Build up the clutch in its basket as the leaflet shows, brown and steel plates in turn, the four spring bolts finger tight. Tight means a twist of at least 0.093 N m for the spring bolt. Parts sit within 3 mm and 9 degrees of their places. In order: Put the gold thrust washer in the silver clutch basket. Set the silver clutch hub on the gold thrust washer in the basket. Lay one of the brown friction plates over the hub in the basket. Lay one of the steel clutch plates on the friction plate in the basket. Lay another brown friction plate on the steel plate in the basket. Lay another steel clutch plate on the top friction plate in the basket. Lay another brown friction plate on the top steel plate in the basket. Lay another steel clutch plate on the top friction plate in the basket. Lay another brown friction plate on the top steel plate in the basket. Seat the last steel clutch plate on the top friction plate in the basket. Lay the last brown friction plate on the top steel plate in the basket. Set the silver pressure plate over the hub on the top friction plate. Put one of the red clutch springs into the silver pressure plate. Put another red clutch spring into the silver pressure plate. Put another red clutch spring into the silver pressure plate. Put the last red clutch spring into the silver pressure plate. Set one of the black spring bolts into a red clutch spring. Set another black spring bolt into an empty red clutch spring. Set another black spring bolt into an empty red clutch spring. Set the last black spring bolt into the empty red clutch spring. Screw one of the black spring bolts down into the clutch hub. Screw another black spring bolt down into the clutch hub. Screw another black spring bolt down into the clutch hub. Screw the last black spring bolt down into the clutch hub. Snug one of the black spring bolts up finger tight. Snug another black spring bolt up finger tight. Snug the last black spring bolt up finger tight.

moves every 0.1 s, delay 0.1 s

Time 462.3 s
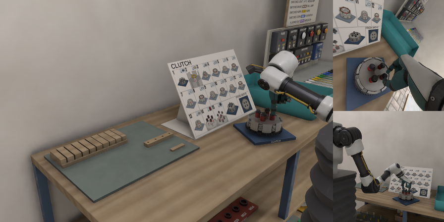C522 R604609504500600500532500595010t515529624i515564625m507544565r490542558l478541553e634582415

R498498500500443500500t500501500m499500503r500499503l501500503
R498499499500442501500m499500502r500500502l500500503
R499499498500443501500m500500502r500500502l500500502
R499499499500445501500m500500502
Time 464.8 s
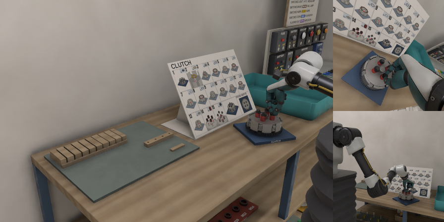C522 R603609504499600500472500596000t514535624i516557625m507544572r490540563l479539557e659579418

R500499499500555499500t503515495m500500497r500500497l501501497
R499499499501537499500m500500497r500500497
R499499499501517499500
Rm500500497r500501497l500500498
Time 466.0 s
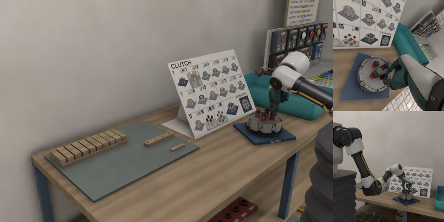C522 R603609504500600500501500600005t514531624i516559625m507544567r491541558l479540553e644582415

R499498499501450500500
R499498499500450500500i499502500m500500502r500500502l501499502
R499498499499449501500t501500500i499502500r500500504l501498503
R498498499499449501500m500500502
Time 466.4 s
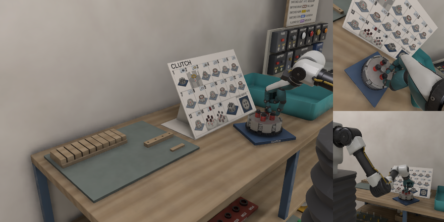C522 R603609504501600500436501577009t514530625i516563626m507544568r491540560l479539554e664576421

R498498499500450501500i500501500m500500502l500500502
R498497499500451501500r499500502l500500502
R499498499500451501500m499500502
R499498499499450500500m499500502r500500502l500500502
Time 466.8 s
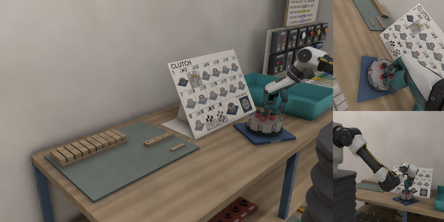C522 R603609504501600500402501519009t515530625i515564626m507544570r490540563l479538557e669567432

R498499499499451500500m500500502r500500502
R498499498499456501500m500500502r500500502
R499500498500466500500m500500502l500501501
R500499498500482500500
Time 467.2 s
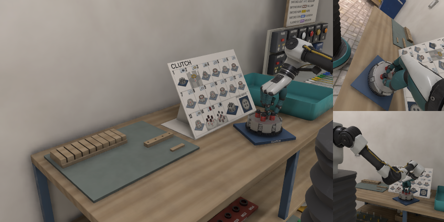C522 R603610504500600500410500457009t515530625i515564626m506544573r490540566l479539559e654562443

Rm500500501
hold
hold
hold
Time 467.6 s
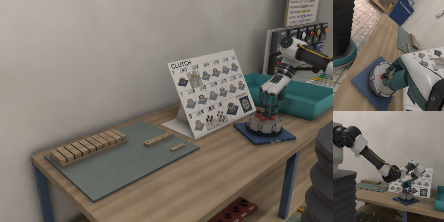C522 R603610504500600500415500448009t515530625i515564626m506544574r490540566l479539560e648561445

hold
R500498498500503499500t500506500i500495500
R500497498500506500500
R501497498500505500500t500503500i500494500
Rt501505498i501495498
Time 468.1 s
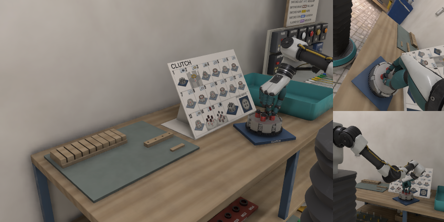C522 R603610504500600500413500451006t514532625i515561626m506544574r490540566l479539560e650561444

R500499498t501508497i501493497m500500498r500500498l500500498
Rt501510497i501492497m500500497r500500497
Rt501510498i501491498m500500497r500500497l500500497
Rt501511497m500500497r500500497
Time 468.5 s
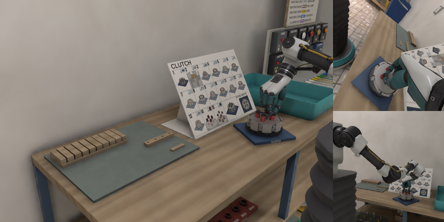C522 R603610504500600500412500453001t515534624i516558625m506544572r490540564l478539558e650561444

Rt501512497i502490497m500500497r500500497l501501498
R500500498t501513496i502488496m500500497r500501498l501501498
R500502498t501515495i502487495m500500497r500501498l500501498
R500503498t501516495i502486495
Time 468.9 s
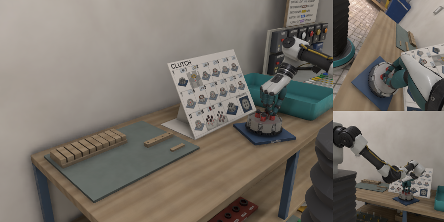C522 R603610504500600500412500453001t515535624i516557625m506544568r490541561l479540555e650561444

R500505498t502517494m500500498r500501498l500500499
Rt502518494i503485494l500500499
Rt502520493i503484494l500500499
hold
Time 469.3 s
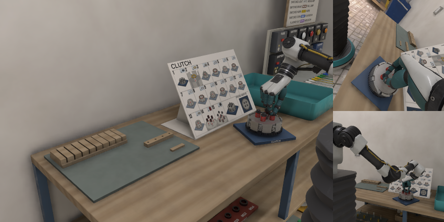C522 R603610504500600500412500453001t515535624i516556625m506544566r490542559l478541554e650561444

Rt503522492i503482493m500500498r500501499l500501499
hold
R501506498500502499500t503524490i502481491r500501498l501501498
R501506498500509499500
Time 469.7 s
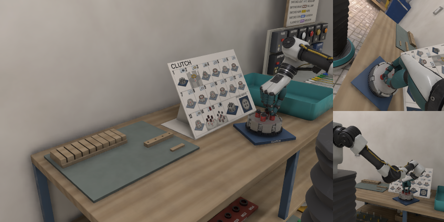C522 R603610504500600500412500453000t513535624i520555625m507544564r490543558l478542553e650561444

R501505499500517500500t507523491m500501499l500500499
R501505499500521500500
R501505499500523499500
R501505499500523499500t510523491i499481491
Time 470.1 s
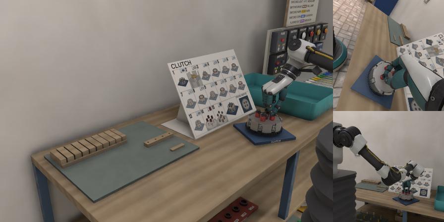C522 R603610504499600500403500474000t511536624i521555625m506545563r490543556l478542551e656563442

R501505499500523499500
R501505499500523500500
R501505499500523500500i503482493r499500499
R501505499500523499500
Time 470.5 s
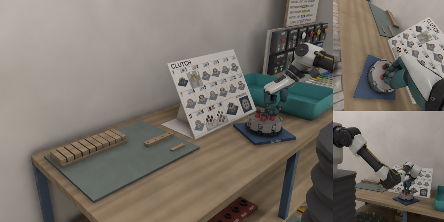C522 R603610504500600500400500502000t514535624i516556624m507545563r490543556l478542551e665565437

R501505499500521499500
R500505499500514500500
hold
hold
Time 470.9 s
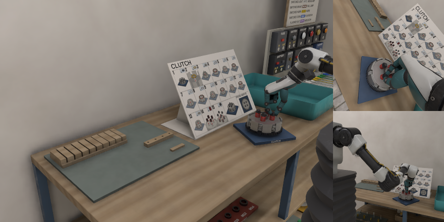C522 R603610504499600501404499529000t514535624i516556625m507545563r490543556l478542551e670567432

hold
R500505499499509499500
R501505499499518499500
R501506498499523499500
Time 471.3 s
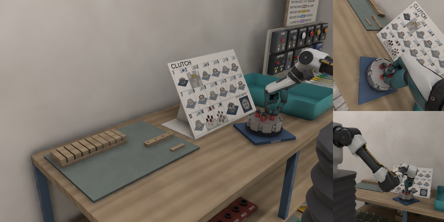C522 R603610504499600500407499536000t515535624i516556625m507545563r490543556l478542551e670567432

R501506498500523499500
R501505498500523499500
R501505499499523499500
R500506499499523499500
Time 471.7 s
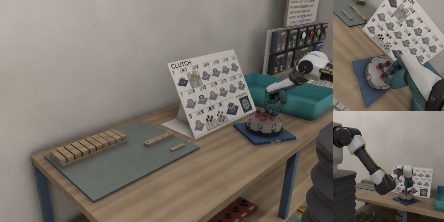C522 R603610504499600501422499563000t515535624i516556625m507545563r490543556l478542551e670571426

R500506498499523499500
R501506498499523499500
R501506498499522499500
R500506498499514499500
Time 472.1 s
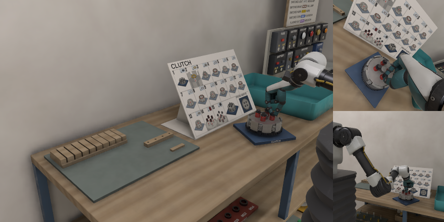C522 R604610504499600501446499584000t515535624i516556625m507545563r490543556l478542551e665576421

hold
hold
R500506498499510499500
R500506498499518499500
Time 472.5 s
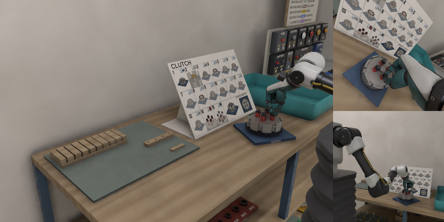C522 R604610504499600501453499588000t515535624i516556625m507545563r490543556l478542551e662578419

R500506498499523500500
R500506498499523500500
R500506498499523499500
R500506498499522499500
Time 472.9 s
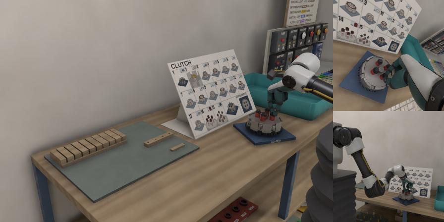C522 R604610504499600501482499598000t515535624i516556625m507545563r490543556l478542551e655581416

R500506498499523499500
R500506498499523499500
R500505498499523499500
R500505498499522500500
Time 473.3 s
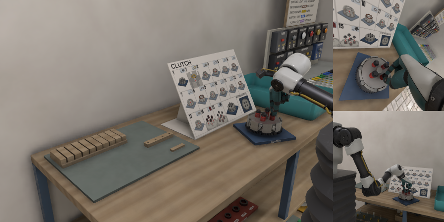C522 R604610504499600502513499599000t515535624i517556625m507545563r490543556l478542551e645583414

R499505498499515500500
hold
hold
Rt508524490
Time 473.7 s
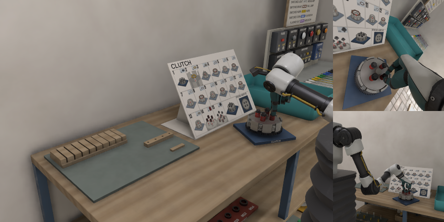C522 R604610504499600502529499596000t515535624i517556625m507545563r490543556l478542551e639583414

hold
R500505498499505499500
R500505498498513499500
R500505498498520500500
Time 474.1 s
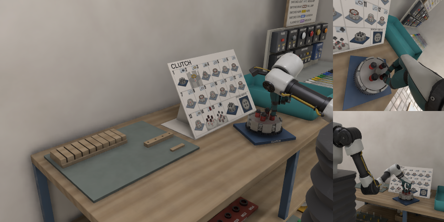C522 R604610504500600502533499594000t516535624i517556625m507545563r490543556l478542551e638583414

R499505498499523500500
R500505498499523500500
R500505498499523499500
R500505498499523499500
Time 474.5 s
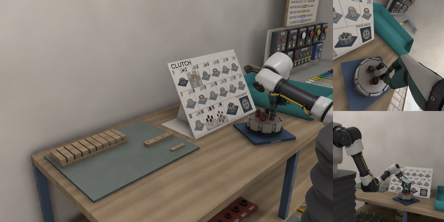C522 R604610504499600501560499580000t516535624i517556625m507545563r490543556l478542551e631581416

R499505498499523500500
R499505499499523500500
R500505499499523500500
R500505498499518500500
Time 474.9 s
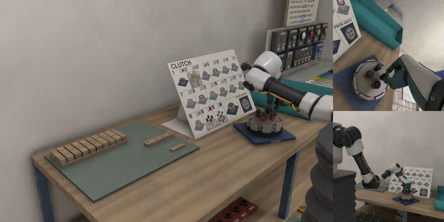C522 R604610504500600501582499557000t515535624i517556625m507545563r490543556l478542551e624578420

R500505498499510500500
hold
hold
R500502499499492499500
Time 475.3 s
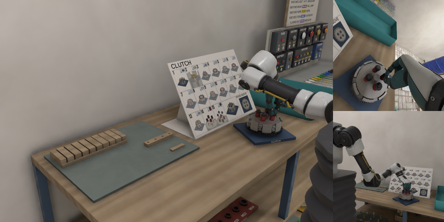C522 R604610504500600501588500547000t515535624i517556625m507545563r490543556l478542551e621576422

R500499499499486499500
R500499499500488500500
R500499499500495500500
hold
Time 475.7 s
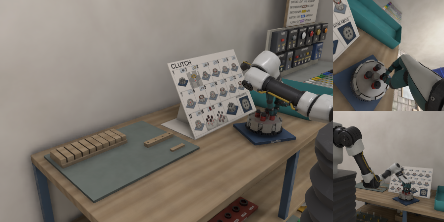C522 R604610504500600501581500559000t517535624i516556625m507545563r490543556l478542551e623578420

hold
Rt502512496i501490497
Rt500499500i500499500
Rt500498500i500502500
Rt501497500i500504500
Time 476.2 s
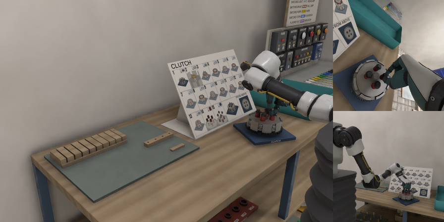C522 R604610504500600501581500559002t517534624i516557625m507545563r490543556l478542551e623578420

R500499498t500496500i499507500m500500502r500499502l500500501
Rt499496500i499507500m500499506r501497503l500500503
Rt498496500i499504500m500499504r500498506l501499504
Rt499499500m500498505r500499504l501498506
